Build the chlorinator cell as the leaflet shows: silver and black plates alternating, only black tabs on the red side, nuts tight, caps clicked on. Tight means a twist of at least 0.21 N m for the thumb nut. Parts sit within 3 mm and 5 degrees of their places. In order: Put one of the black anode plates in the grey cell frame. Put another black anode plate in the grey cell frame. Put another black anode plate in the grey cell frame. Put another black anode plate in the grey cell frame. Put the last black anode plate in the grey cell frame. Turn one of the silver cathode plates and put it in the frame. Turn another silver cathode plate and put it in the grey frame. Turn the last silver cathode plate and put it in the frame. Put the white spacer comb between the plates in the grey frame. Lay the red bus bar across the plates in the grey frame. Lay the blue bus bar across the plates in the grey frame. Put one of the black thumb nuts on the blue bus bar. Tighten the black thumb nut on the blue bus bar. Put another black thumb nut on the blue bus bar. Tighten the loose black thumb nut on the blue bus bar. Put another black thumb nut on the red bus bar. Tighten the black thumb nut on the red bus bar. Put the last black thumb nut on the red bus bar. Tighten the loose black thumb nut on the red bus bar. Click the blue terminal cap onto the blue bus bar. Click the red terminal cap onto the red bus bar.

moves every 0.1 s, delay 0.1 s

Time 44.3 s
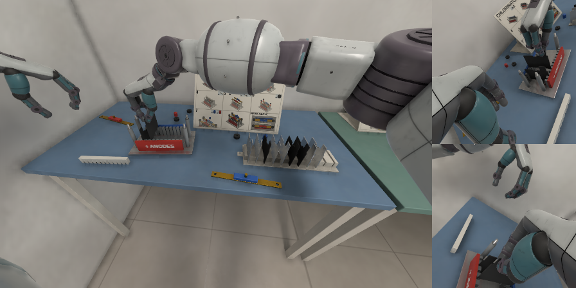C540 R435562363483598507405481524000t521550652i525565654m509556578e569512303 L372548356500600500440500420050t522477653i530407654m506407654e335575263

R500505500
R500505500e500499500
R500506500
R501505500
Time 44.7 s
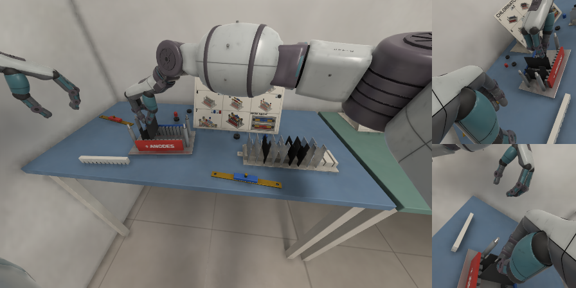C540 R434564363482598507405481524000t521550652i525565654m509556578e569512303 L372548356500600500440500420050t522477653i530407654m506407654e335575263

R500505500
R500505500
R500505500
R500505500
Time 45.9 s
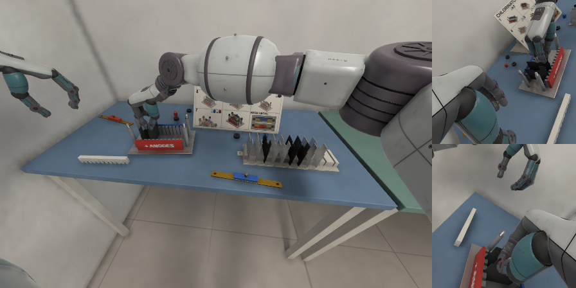C540 R435570363483598507405481524000t521550652i525565654m509556578e570516304 L372547356500600500440500420050t522477653i530407654m506407654e335574263

R500504500t509529487
R500506500
R500503500
hold
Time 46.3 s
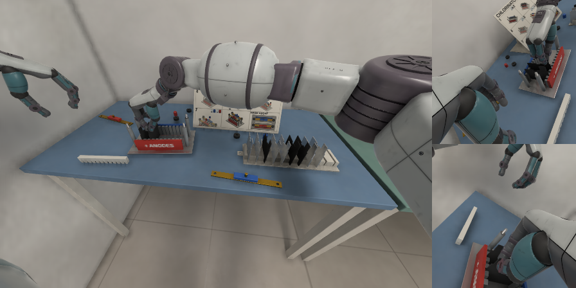C540 R434572363482598507405481524000t522550652i526565654m509556578e570520304 L372547356500600500440500420050t522477653i530407654m506407654e335574263

R500500500
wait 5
Rt507522491i504477490
Rt502508497i501492497
Rt500499500i500501500
hold
Rt501500500i500501500
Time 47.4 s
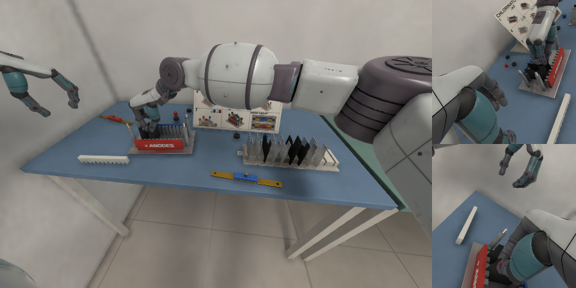C540 R434572363483598507405481524000t521549652i525566655m509556578e570520304 L372547356500600500440500420050t522477653i530407654m506407654e335574263

Rt501500500
Rt501498500i500501500
Ri500501499
hold
hold
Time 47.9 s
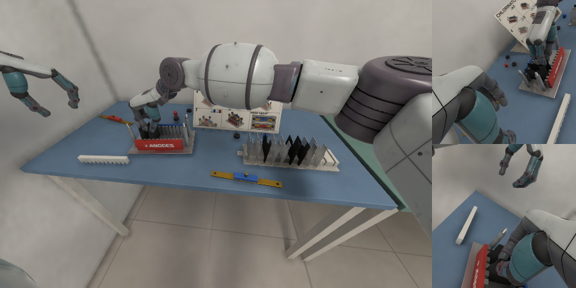C540 R434572363483598507405481524000t522546652i525568654m509556578e570520304 L372547356500600500440500420050t522477653i530407654m506407654e335574263

hold
Ri500502501m500499505
Rt500499501i499503501
Rm500499510
Rt500498501m500500506
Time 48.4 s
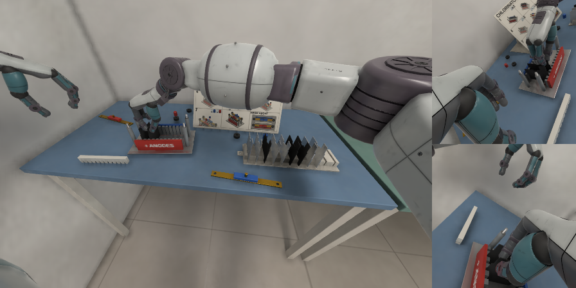C540 R434572363483598507405481524000t522545653i525571655m509555583e570520304 L372547356500600500440500420050t522477653i530407654m506407654e335574263

R500499500t500499500i500501500
R500490500m500500503
R501478500m500500503
R504463500m500500504
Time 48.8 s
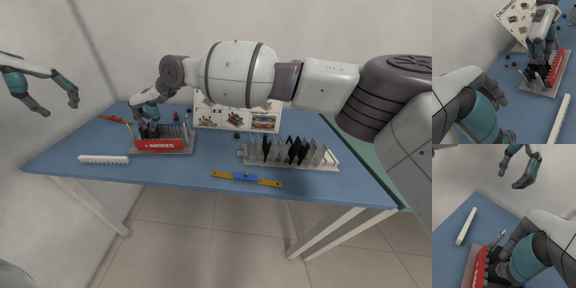C540 R434570363483598507405481524000t521544653i524572655m509554589e570519304 L372547356500600500440500420050t522477653i530407654m506407654e335574263

R510457500m500500503e506478495
R526468497500501500500
R543484493
R554499490499501499500e547500484
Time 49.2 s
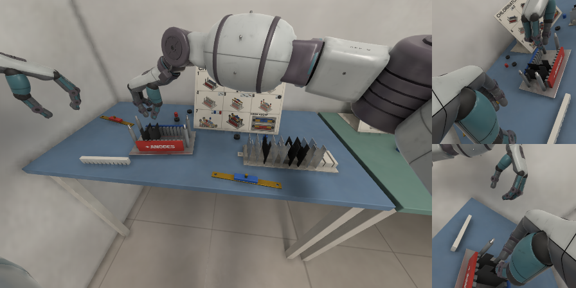C540 R442557363483598508405481524000t521544653i524572655m509554593e574514302 L372549356500600500440500420050t522477653i530407654m506407654e336575263

R555500491499501499500
R552501491499501499500e545502480
R550499490499501500500
R552501489499501499500e542503477
